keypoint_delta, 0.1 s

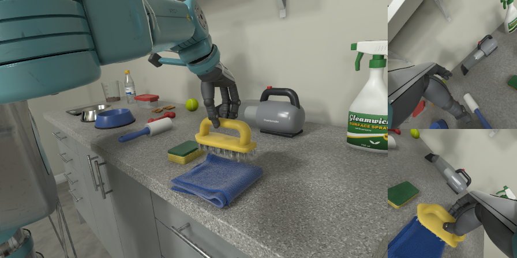R 46 153 555, 0 100 1, 67 -1 74, 21, tips 16 30 124, 21 65 125, 5 65 125. L -172 -53 844, 0 100 0, -77 0 -64, 96, tips 15 12 123, 21 -106 124, 4 -106 125. Camera 291, -3 29 96, 99 11 0

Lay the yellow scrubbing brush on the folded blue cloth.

R501506496509500510489500489t501519494i500488496m500492497 L500500500
